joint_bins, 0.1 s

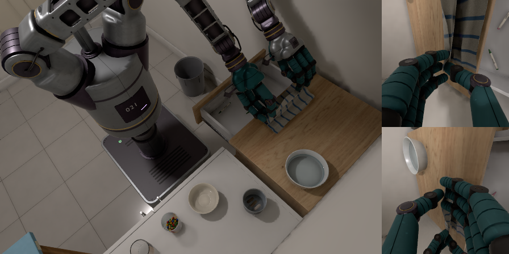R joints -67 81 -9 94 -93 39 -33, 579 405 224, 72 2 -69, -69 0 -72, 0, tips 0 -19 232, 37 -1 232, 0 9 236, -37 -2 232. L joints 104 62 62 117 40 -15 -130, 579 627 221, 72 0 -70, -70 1 -72, 0, tips 0 9 230, 37 -4 232, 0 -18 237, -37 -4 232. Torso joints 181. Camera 924 -134 1220, -46 22 -86, 65 74 -15

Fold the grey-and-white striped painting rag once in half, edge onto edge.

126 130 129 128 127 129 132 0 128 128 128 128 128 128 128 128 128 128 128 128 131 130 127 128 124 129 128 0 128 128 128 128 128 128 128 128 128 128 128 128 128
